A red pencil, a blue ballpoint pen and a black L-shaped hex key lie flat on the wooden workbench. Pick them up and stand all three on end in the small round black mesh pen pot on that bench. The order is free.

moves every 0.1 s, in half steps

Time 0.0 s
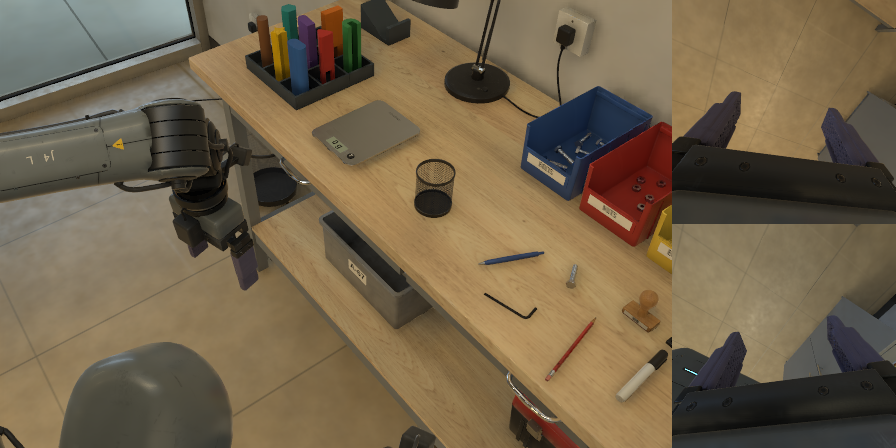C545 R501671296497600506598504481094e531605222 L452686410504600500577497436094e385608369

hold
B500501497
B500505490
B500511479
B500516469
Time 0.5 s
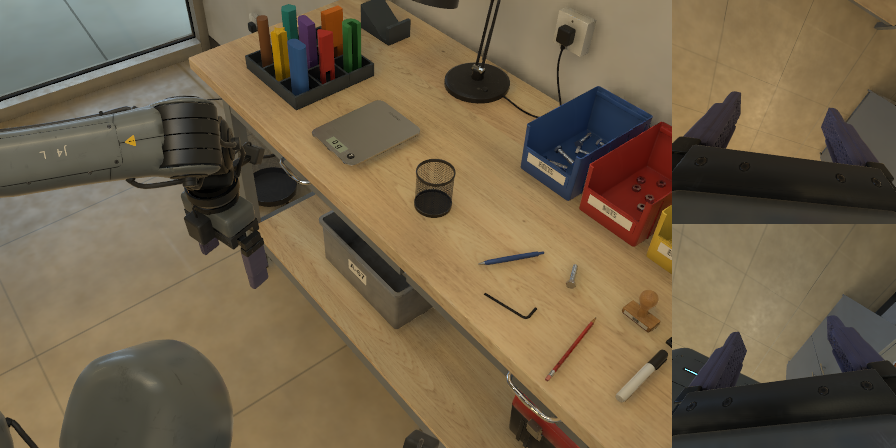C545 R501671296497600506597504477094e529606220 L457686411504600500574497432094e387608372

B500521459
B501525451
B501529443
B501532436
B501535431
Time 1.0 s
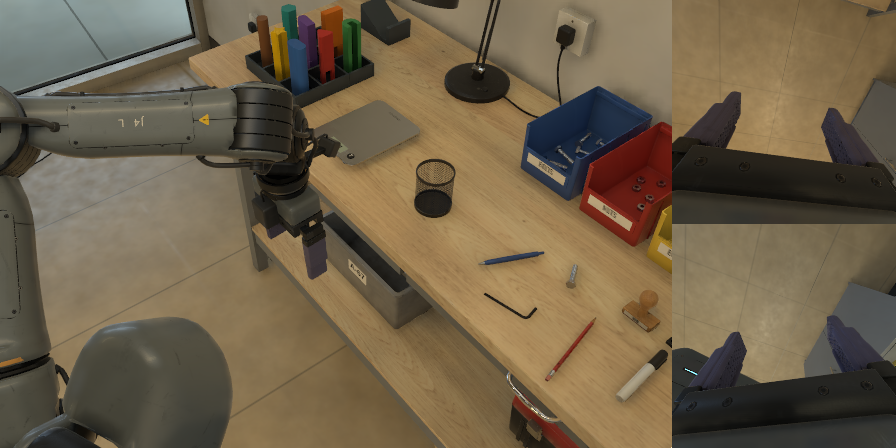C545 R500671293498600507590504457094e513606214 L481686416504600499558497418094e403608391

B502537426
B502539423
B502540421
B502540422
B502539423
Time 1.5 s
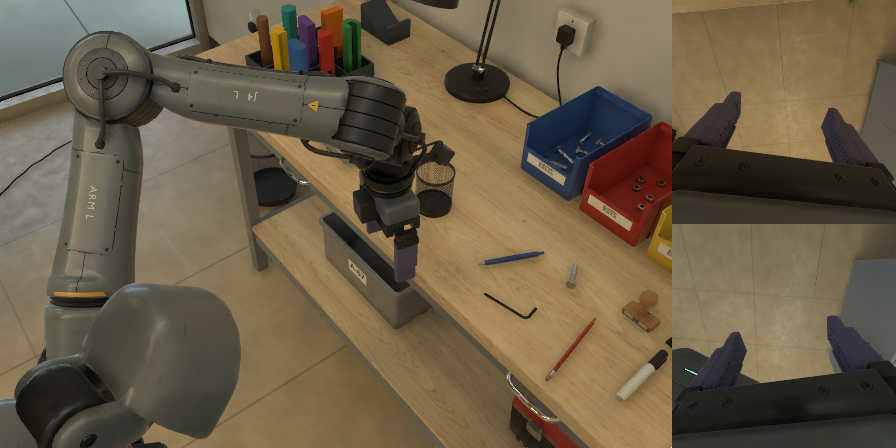C545 R498671291501600507574504432094e487606212 L515686413503600498531497405094e434608412

B502538425
B502536429
B502533434
B501530440
B501526447
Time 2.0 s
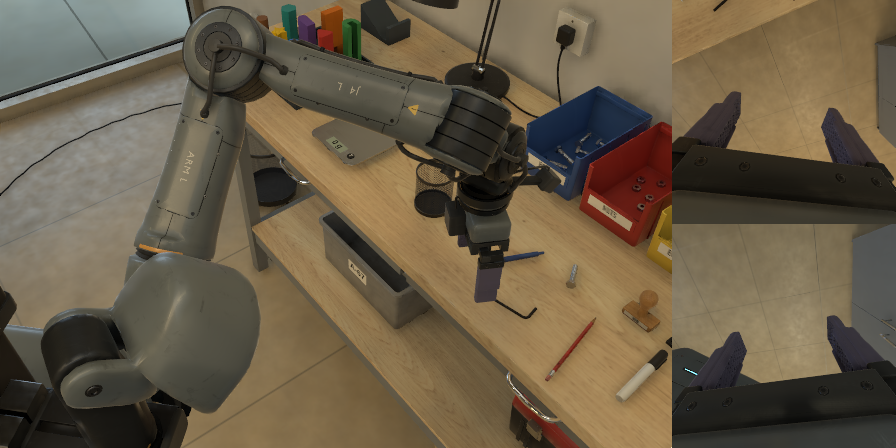C545 R495671289502600507554504416094e464606216 L543686403503600497506497400094e465608423

B500522456
B500517466
B500512475
B500507485
hold
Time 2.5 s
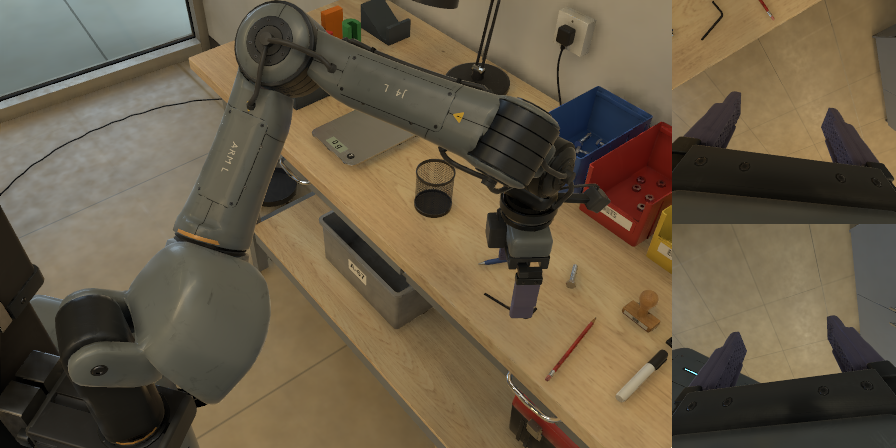C545 R494671289503600506545504411094e454606219 L554686397503600497496497400094e480608425

hold
L502508512 B500500500
L507518527500504498500
L514532552497512494500
L520546572492520491488
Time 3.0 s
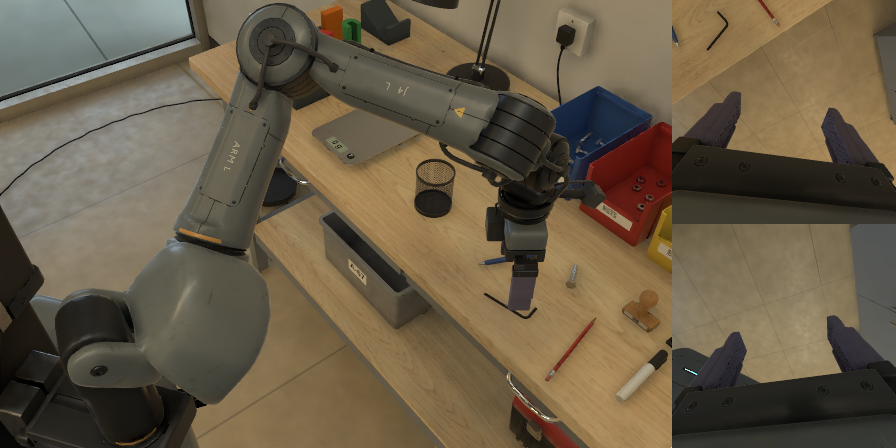C545 R494671289503600506545504411094e454605219 L556691406505600495489495401094e480610428

L522560583492526487500
L523566589491530483469
L523572589493530483500
L524576585494530481468
L524580583494530481500
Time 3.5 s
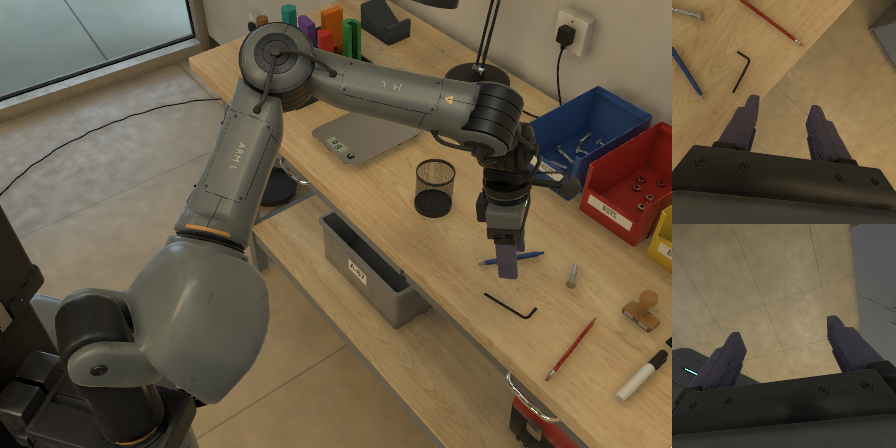C545 R494671289503600506545504411094e454606219 L562710429517597484461492408052e476625443

L521584579494530481500
L520588572494530481500
L518592564496528480500
L515590548498526480500
L512580532499522482500
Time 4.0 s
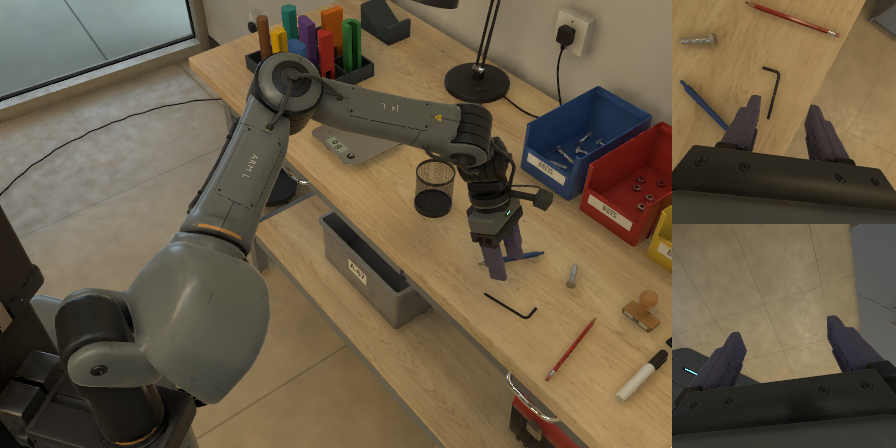C545 R494671289503600506545504411094e454606219 L567735446528592474437497422052e476641451

L507560517497516486500
L503538506499508492500
L502516502501504496500
hold
hold
hold
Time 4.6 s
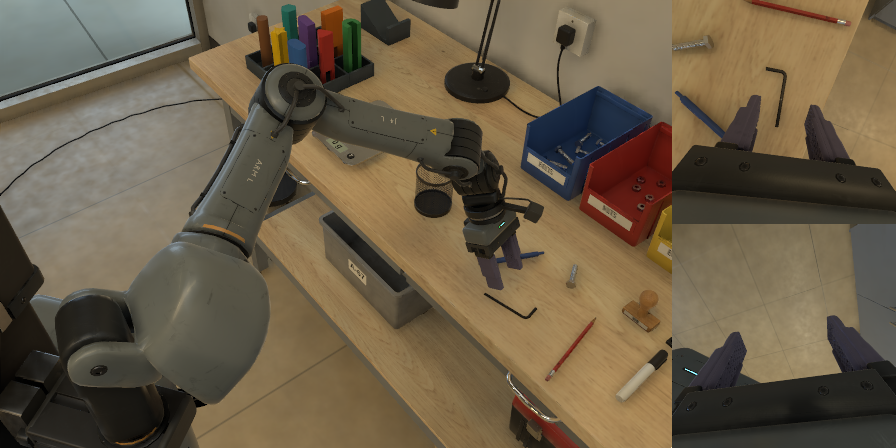C545 R494671289503600506545504411094e454605219 L567742447531591472432500427052e476647453

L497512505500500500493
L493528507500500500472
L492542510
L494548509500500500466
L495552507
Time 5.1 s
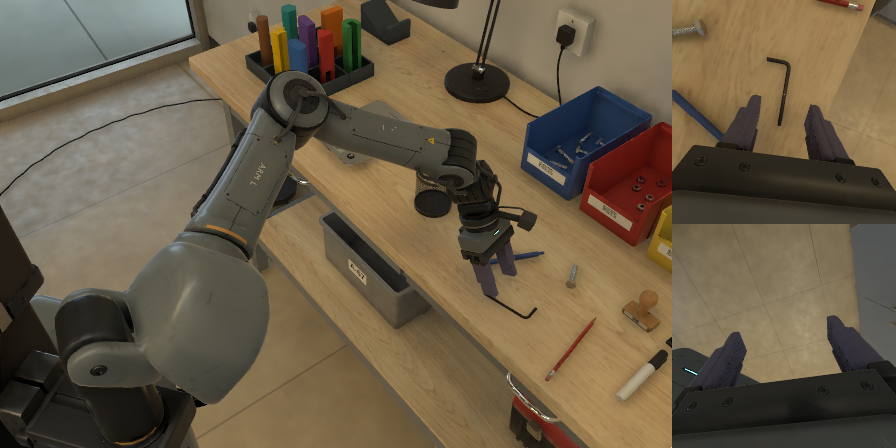C545 R494671289503600506545504411094e454605219 L566750449531591471432500427045e477651454

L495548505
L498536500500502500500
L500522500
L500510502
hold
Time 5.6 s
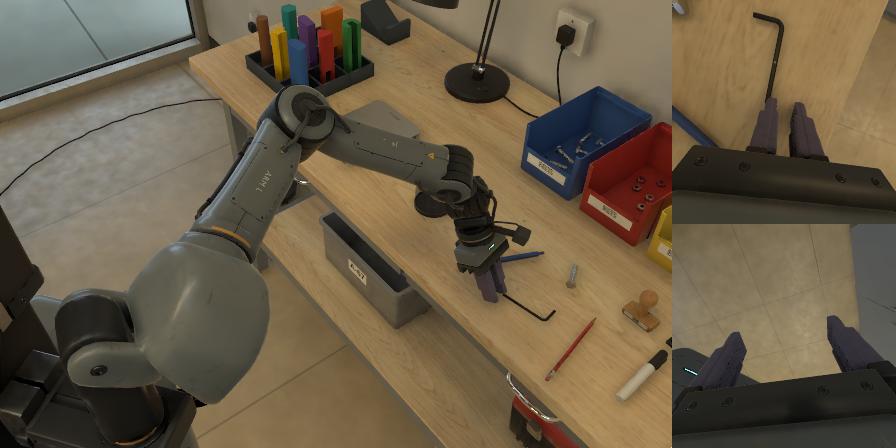C545 R494671289503600506545504411094e454605219 L565758450531591471431500427018e478657454

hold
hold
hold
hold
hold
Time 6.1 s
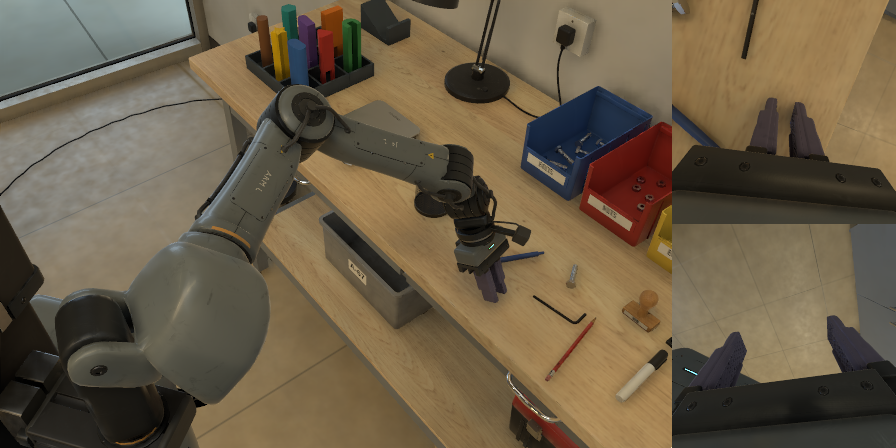C545 R494671289503600506545504411094e454605219 L565758450531591471431500427018e478657454

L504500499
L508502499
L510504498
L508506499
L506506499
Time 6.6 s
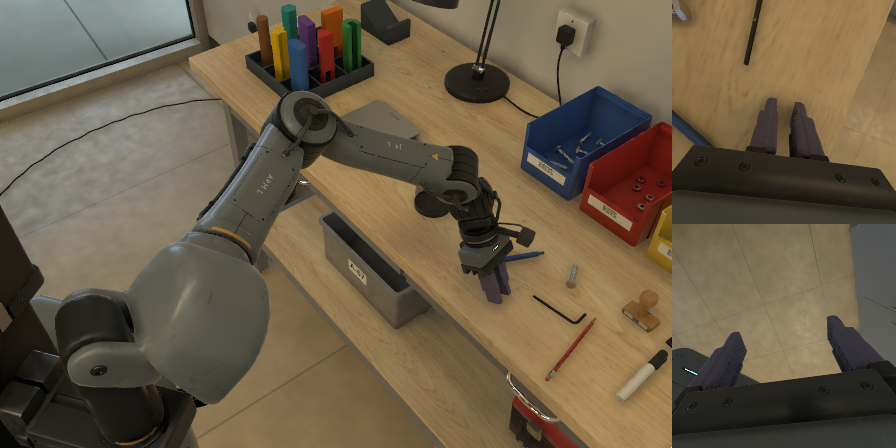C545 R494671289503600506545504411094e454605219 L567759450531591471431500427018e479659454

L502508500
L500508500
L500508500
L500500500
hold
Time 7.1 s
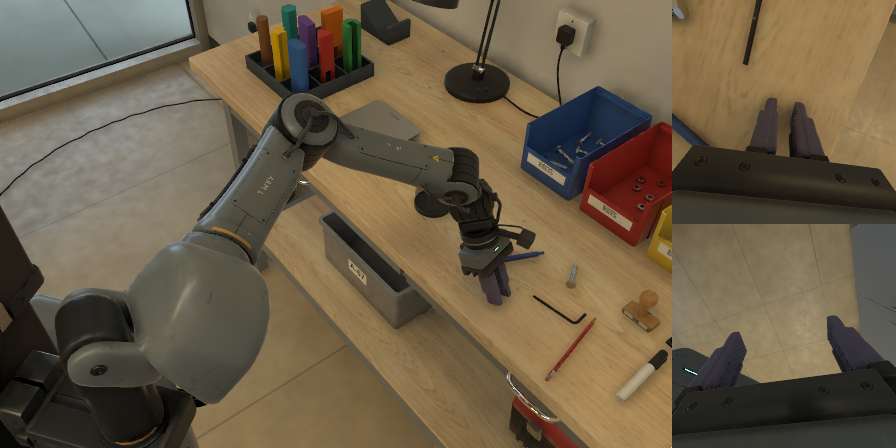C545 R494671289503600506545504411094e454605219 L567760450530591471431500427018e479661454

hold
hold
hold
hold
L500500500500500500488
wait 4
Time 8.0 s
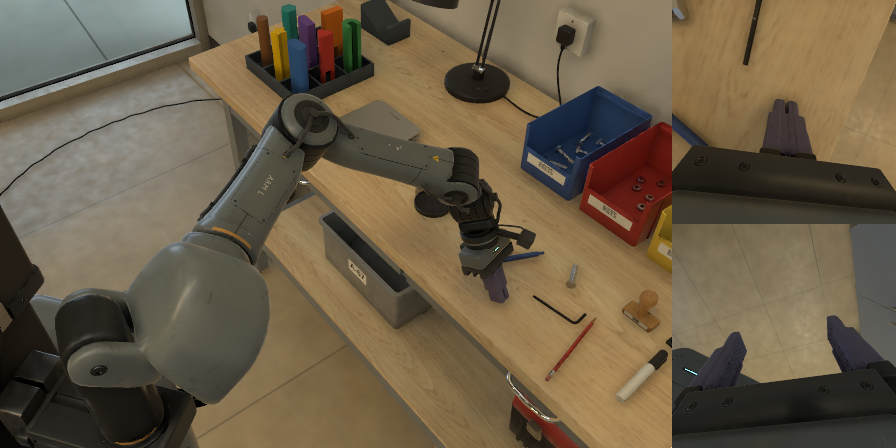C545 R494671289503600506545504411094e454605219 L567760450531591471431500427002e480661454

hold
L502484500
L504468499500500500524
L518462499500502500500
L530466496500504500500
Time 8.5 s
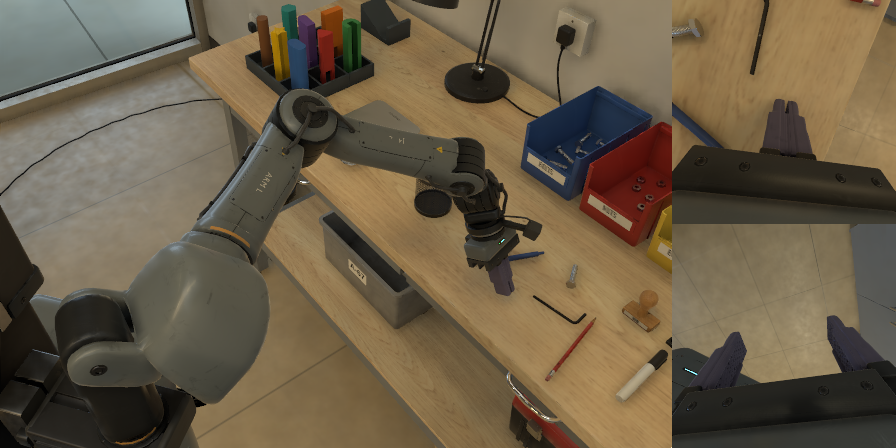C545 R494671289503600506545504411094e454605219 L570754449530591471431500428002e480658454

L534468498500506500500e523506492
L535474500500504500534e535482481
L538488499500504500500e542470476
L540498495500504500500e551470468
L539504493500504500500e547478469
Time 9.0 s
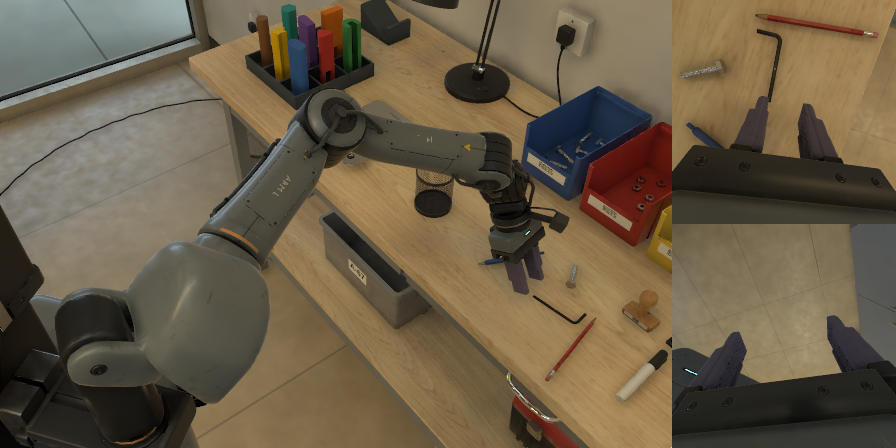C545 R494671289503600506545504411094e454605219 L580749448529591470428500431036e490655448

L538504495e545488469
L534504498500502500500
L530502498
L516500499
L504500499
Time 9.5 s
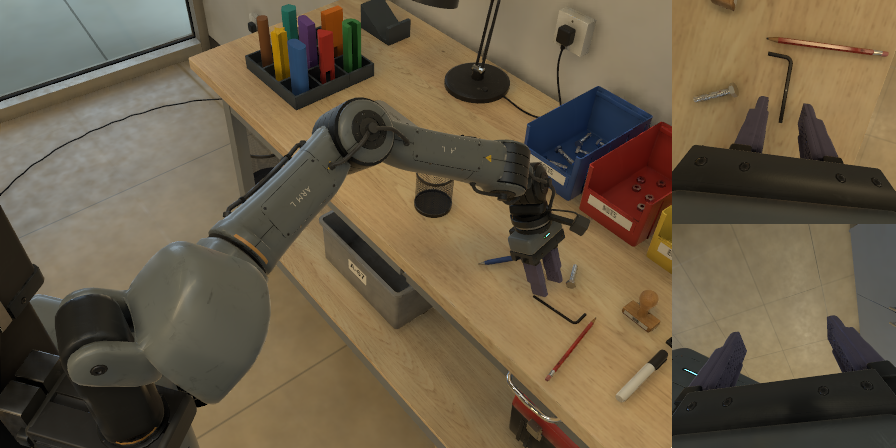C545 R494671289503600506545504411094e454605219 L588750448529591469427500432036e499654442

hold
hold
L500512500500500500492
L500526500500500500482
L500538498
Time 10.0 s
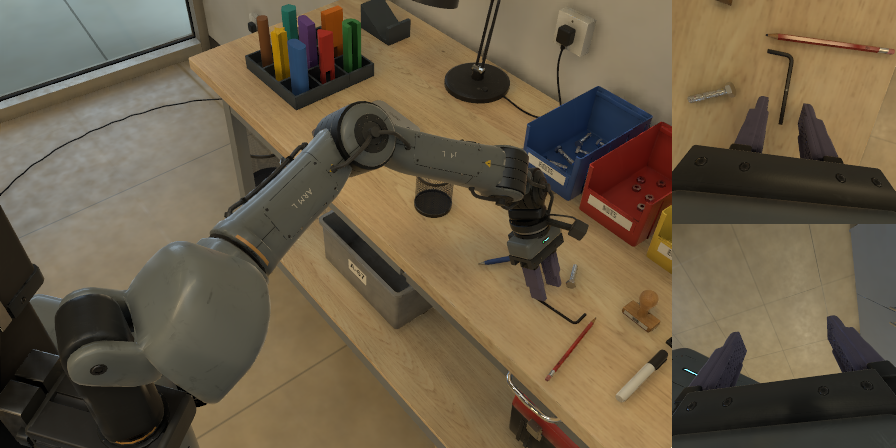C545 R494671289503600506545504411094e454605219 L588754448529591469427500432036e500655442

L500540498
L500532500
L500520502500502498500
hold
L500502500500500500500
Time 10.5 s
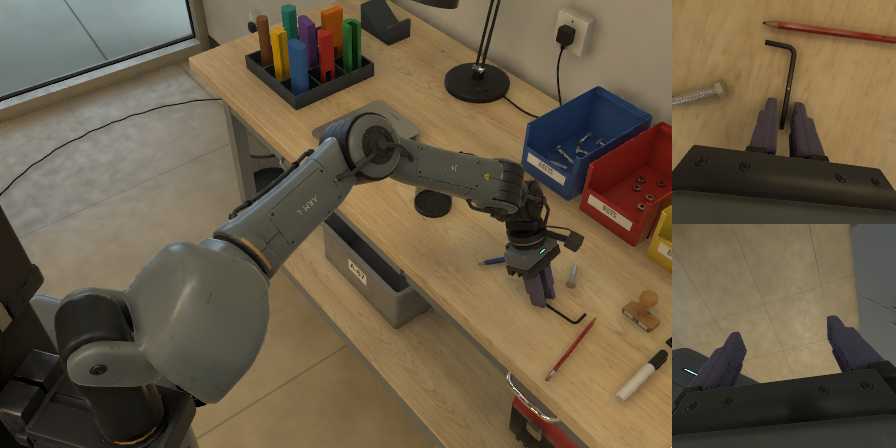C545 R494671289503600506545504411094e454605219 L588760448529590469426500433018e502659441

hold
L500500500500500500488
hold
hold
hold
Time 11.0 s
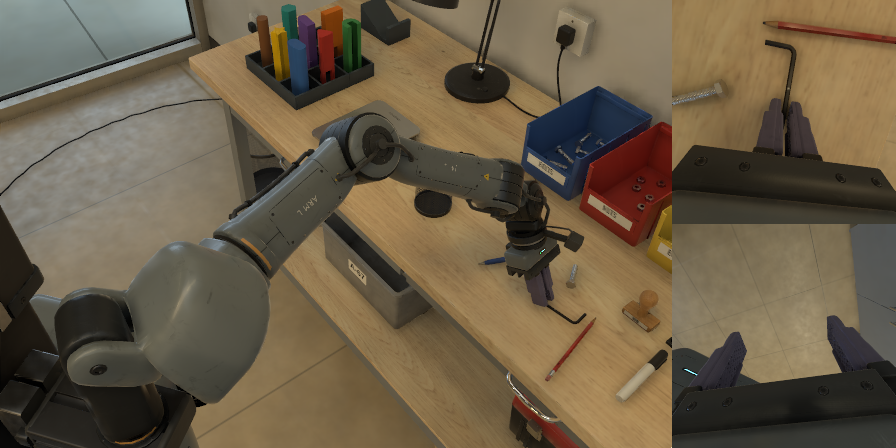C545 R494671289503600506545504411094e454605219 L588760447529591469426500433005e502659441

hold
L500500500500500500497
hold
hold
L500488500500500500507
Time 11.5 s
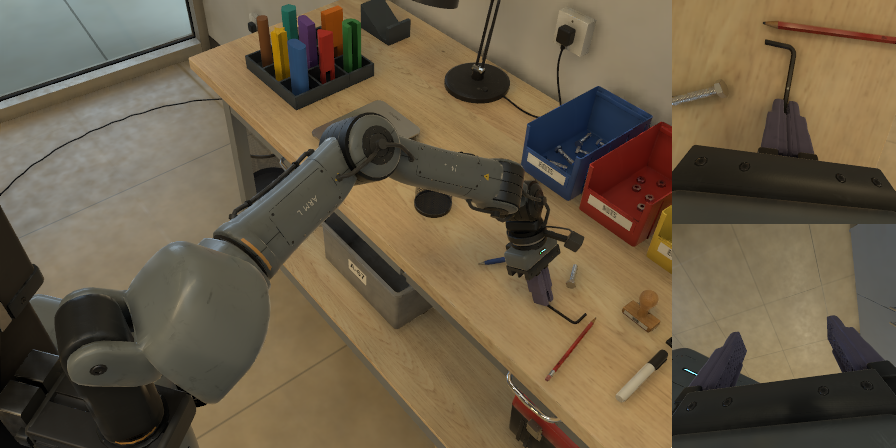C545 R494671289503600506545504411094e454605219 L587760447529591469426500433004e502659441

L499472504
L495450515505502495500e471474518
L490434524512504488500e449472532
L485438529516504487500
L484452532518506486500
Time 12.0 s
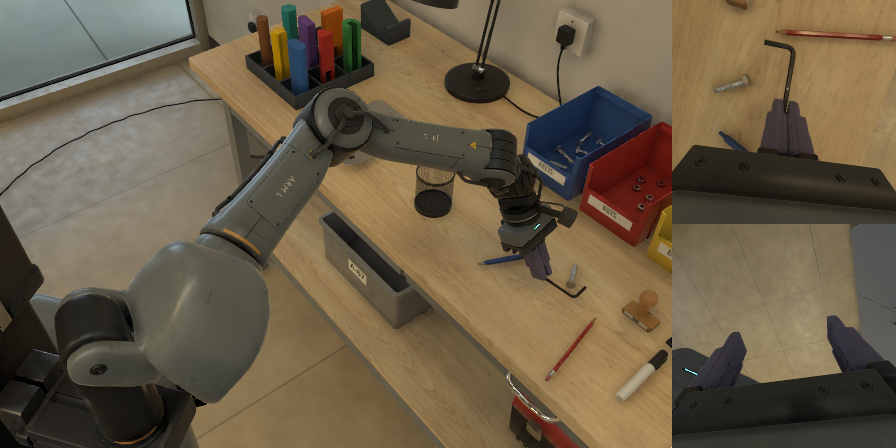C545 R494671289503600506545504411094e454605219 L585745453536590476425513435005e492653446

L484458534518506486500
L484458534520506488500e456474516
L480454544526506487500e460448505
L470444567538508487500e453432501
L455440586547508491500
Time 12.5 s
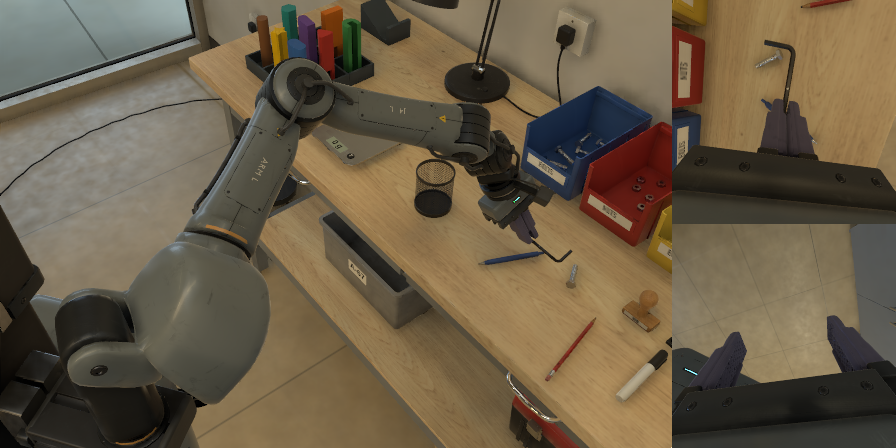C545 R494671289503600506545504411094e454605219 L579732467546589499424539448005e479643450

L447444596551508501500
L442448601552508508500
L440454603552510519500e506430458
L436460606550508529500
L434468604546508538500
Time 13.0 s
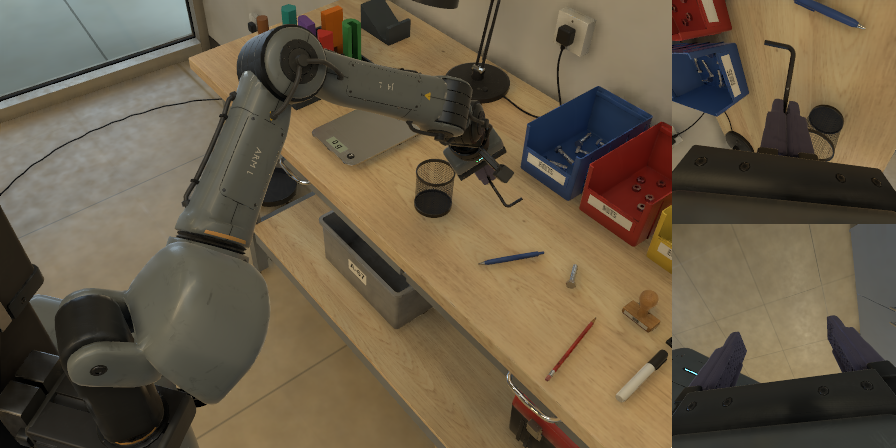C545 R494671289503600506545504411094e454606219 L562719495533586538413544476005e477624442

L432474604539506546500
L428482605530506553500
L431488598521504555500
L440496583512504551500
L453500562505502540500
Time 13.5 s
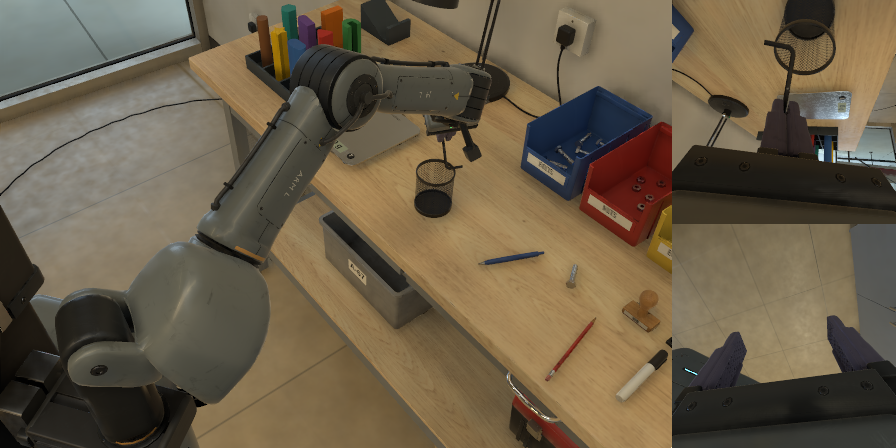C545 R494671289503600506545504411094e454605219 L544716521495584555401502488005e495626433

L467504541501500528500
L482504524499500516500
L494502509
hold
L500500500500500500500
hold
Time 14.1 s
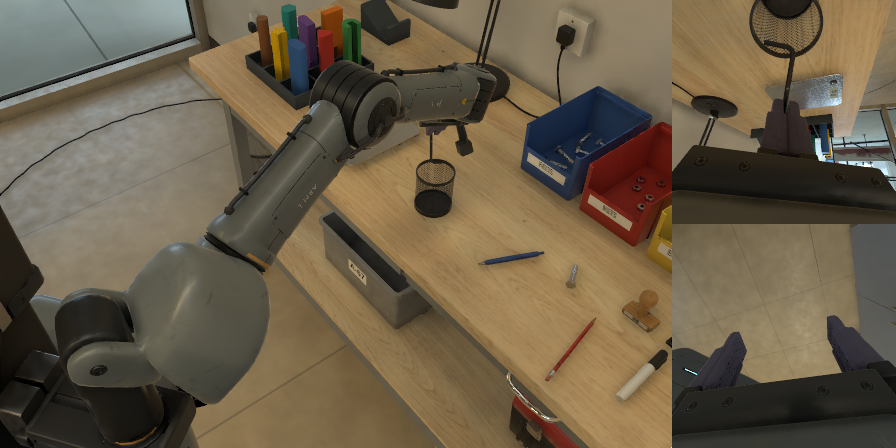C545 R494671289503600506545504411094e454605219 L540716525487583555401492488005e501633432

L500506500
L498520502
L498540502
L501560494
L503572485
